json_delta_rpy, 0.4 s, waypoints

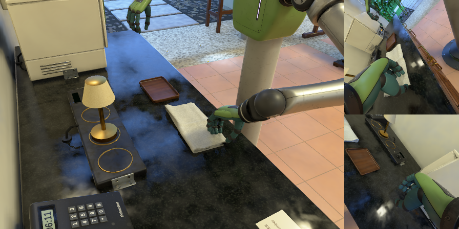R 472 -243 170, -1 0 -100, 90 43 -1, 31, tips 15 24 124, 21 69 125, 4 70 125, -12 69 121, -28 72 109. L 429 366 24, 18 -8 -98, -11 99 -10, 30, tips 15 -24 124, 21 -70 125, 4 -70 125, -12 -70 122, -27 -72 109. Camera 869 924 600, -34 -73 -59, -91 42 1

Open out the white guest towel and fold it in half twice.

{"right": {"position": {"x": 0.1, "y": 0.0, "z": 0.1}, "thumb": {"thumb_x": -0.2, "thumb_y": -0.4, "thumb_z": 0.2}, "index": {"index_x": 0.0, "index_y": -0.1, "index_z": 0.0}, "middle": {"middle_x": 0.0, "middle_y": 0.2, "middle_z": 0.1}, "little": {"little_x": 0.2, "little_y": -0.1, "little_z": -0.2}}, "left": {"position": {"x": -2.0, "y": -0.7, "z": -9.8}, "rotation": {"roll": 0.0, "pitch": 0.1, "yaw": -0.1}, "thumb": {"thumb_x": 0.0, "thumb_y": -0.1, "thumb_z": 0.0}, "index": {"index_x": 0.1, "index_y": -0.3, "index_z": 0.1}}}
